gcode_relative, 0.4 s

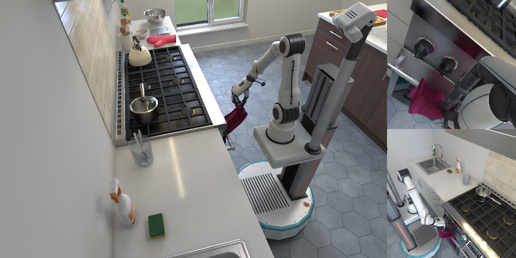R 169 -370 882, -9 -1 -100, 100 -1 -9, 1, tips 19 51 177, 32 73 179, 6 75 180, -18 70 172, -39 73 155. Camera 734 908 1962, -12 -72 -69, -97 22 -6

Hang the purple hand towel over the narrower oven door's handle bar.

G91 G1 X-49.0 Y1.1 Z-82.1 A0.4 B1.6 C0.2 S0.1
